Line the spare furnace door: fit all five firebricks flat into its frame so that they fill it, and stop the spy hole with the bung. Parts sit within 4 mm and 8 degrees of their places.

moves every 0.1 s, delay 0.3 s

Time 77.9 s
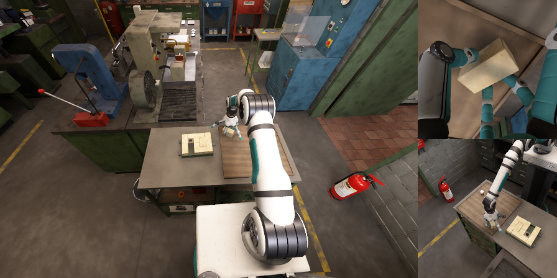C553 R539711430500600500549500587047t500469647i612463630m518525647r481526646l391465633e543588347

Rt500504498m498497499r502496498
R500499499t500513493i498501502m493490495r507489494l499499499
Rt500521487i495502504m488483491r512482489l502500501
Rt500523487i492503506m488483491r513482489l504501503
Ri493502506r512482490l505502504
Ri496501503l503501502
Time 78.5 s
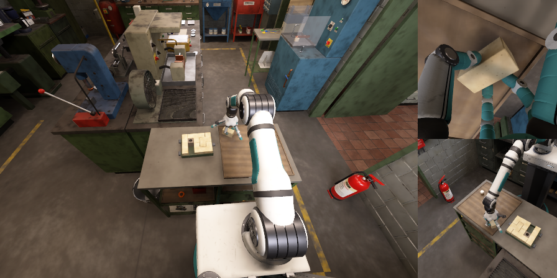C553 R539711430500600500549500587042t500473647i612463630m518524646r483524647l391465633e543588347

Ri499500501l501501501
Ri499500501m491483491r510481490
hold
hold
R501494499
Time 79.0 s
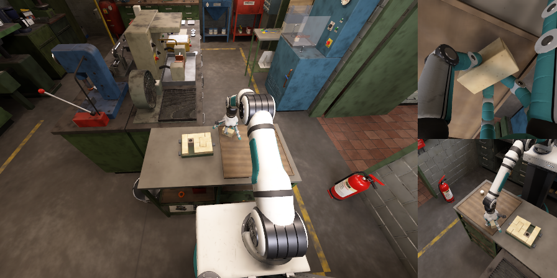C553 R538711430500600500549500587038t500475645i600467640m515523645r485523646l401468641e543588347

R501488499r509481490l501500500
R501480499
R500472499
R498466497500504500500l504501502
R494465494500509500500l506502503
R484473489500512500500
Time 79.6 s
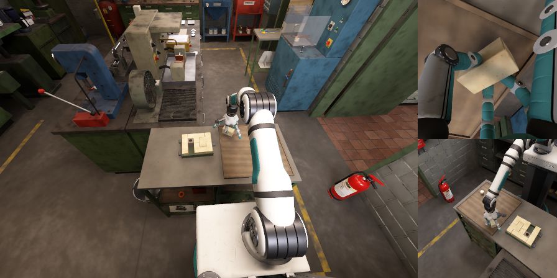C553 R539707430500600500549500587038t500474645i599468641m515523645r485523646l401468640e543585346

R474484483500514500500r508481490l505502503
R468493480500514500500m492483491l505502503
R467497479501514500500
R467499479500515500500
R468499479500515500500
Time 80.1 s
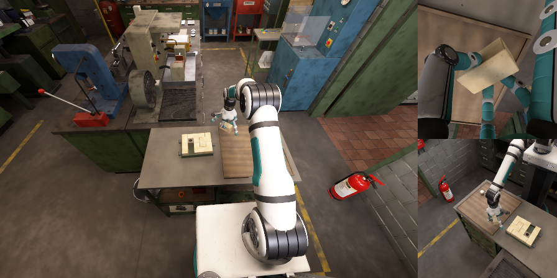C553 R532693426500600501563500578038t500474645i599468641m515523645r485523646l407470643e540574340

R468499479500515500500
R467499478500514500500
R467499478500514500500
R467498479501515500500m493482491r507480490
R468498479501515500500
